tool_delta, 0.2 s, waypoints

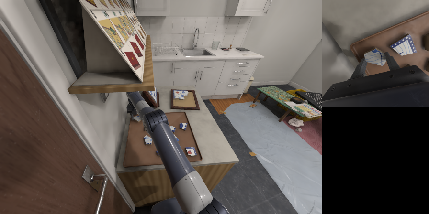R -183 641 649, 0 100 -1, 100 0 -1, 56. Base. Camera 1492, 0 63 77, 100 0 0

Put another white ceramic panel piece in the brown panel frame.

R500502484500500500490 B500500500
